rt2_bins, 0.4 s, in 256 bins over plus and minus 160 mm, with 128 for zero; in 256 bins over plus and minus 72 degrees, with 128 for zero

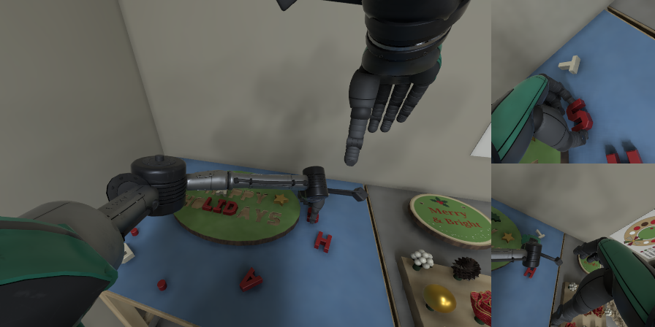R 425 67 381, 0 0 -100, 100 0 0, 96, tips 15 -12 123, 21 106 124, 4 106 125, -13 107 122, -28 104 102. L 610 147 20, 0 0 -100, -97 -26 0, 29, tips 15 -16 124, 15 -76 125, 7 -43 73, -10 -40 65, -21 -39 59. Base. Head 33 29. Camera 113 50 521, 69 48 -55, 55 -84 -4

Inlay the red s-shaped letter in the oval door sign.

0 128 128 128 128 128 128 0 128 128 128 128 128 128 128 128 128 128 128 128 128 128 128 126 130 150 128 128 128 219 128 122 127 128 132 127 128 128 126 128 128 126 129 127 126 128 128 128 128 128
